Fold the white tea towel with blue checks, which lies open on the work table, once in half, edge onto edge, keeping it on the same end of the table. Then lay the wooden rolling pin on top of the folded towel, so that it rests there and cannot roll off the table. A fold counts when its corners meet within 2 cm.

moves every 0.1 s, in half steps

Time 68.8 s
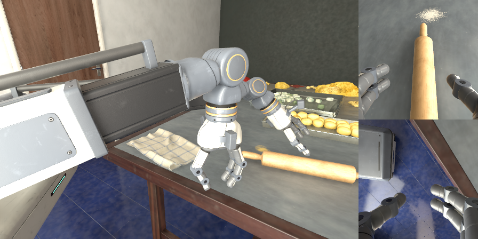C519 R518567335500600500594501533035t500473645i512526646m488526647e497510324 L600574388569570481456519412081t500550646i512451647m488451647e533529393

L500554500497498499500t500498500i500500499m500501500
L500564500t500496500i500501500m500501500
L498570501t500500499i500501500m500501500
L498562501t500500499i500503500m500503500
L500546500t500496500i500507500m500506500
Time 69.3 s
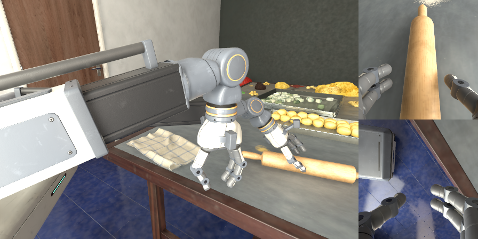C519 R518567335500600500594501533035t500473645i512526646m488526647e497510324 L600590388570569481457519412076t500547645i512454646m488454647e533543394

L499534498t500499501i500502500m500502500
L497516499t500501501i500499500m500499500
Lt500502500
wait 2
Lt500495500i500505500m500505500
hold
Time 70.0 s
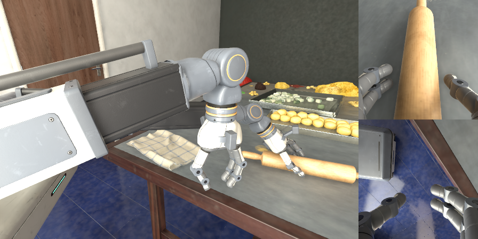C519 R518567335499600500594501533035t500473645i512526646m488526647e497510324 L600593388570569481457519412074t500546645i512455646m488455647e533547394

Lt500495500i500505500
Lt500495500i500505500m500505500
Lt500495500i500505500m500505500
Lt500495500i500505500m500505500
Lt500495500i500505500m500505500
